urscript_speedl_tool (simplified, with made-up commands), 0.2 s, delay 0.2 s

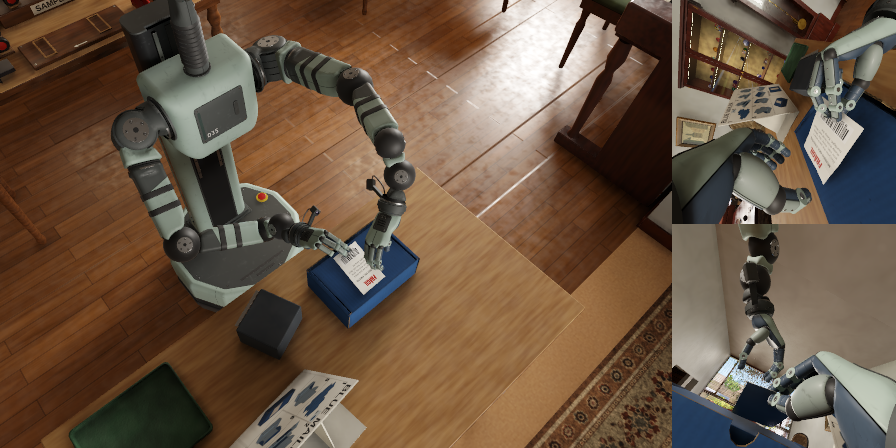R 37 1124 643, 86 25 -45, 8 -93 -36, 0, tips 12 34 104, 21 40 105, 5 45 104, -9 36 47. L 117 1086 611, 18 95 -25, 58 10 81, 44, tips 12 -11 104, 18 -67 105, 4 -68 105, -10 -68 102. Base. Camera 2017, 1 84 54, 100 -1 0

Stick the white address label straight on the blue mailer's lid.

right: speedl(in_tool([-0.003, -0.012, 0.006, 0.16, -0.04, 0.04]), a=5)
right: rq_move(254)
right: set_thumb([0.000, 0.000, 0.000])
right: set_index([0.000, 0.000, 0.000])
right: set_middle([0.000, 0.000, 0.000])
right: set_ring([0.000, 0.000, 0.000])
left: speedl(in_tool([0.013, -0.062, 0.063, -0.03, -0.12, 0.30]), a=5)
left: rq_move(116)
left: set_thumb([0.000, 0.000, 0.000])
left: set_index([0.000, 0.000, 0.000])
left: set_middle([0.000, 0.000, 0.000])
left: set_ring([0.000, 0.000, 0.000])
set_base([0.000, 0.000, 0.00])
